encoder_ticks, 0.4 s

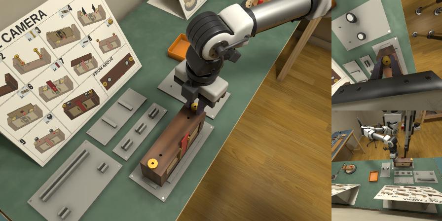R joints 41 110 -83 119 -69 86 157, 621 150 101, 0 0 -100, -98 -20 0, 21. Torso joints 556. Camera 381 416 636, 43 -31 -85, -58 -81 1
2519,3297,1106,3404,1260,3031,3833,21,556

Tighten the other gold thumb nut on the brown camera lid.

2520,3310,1099,3404,1268,3019,3914,15,556
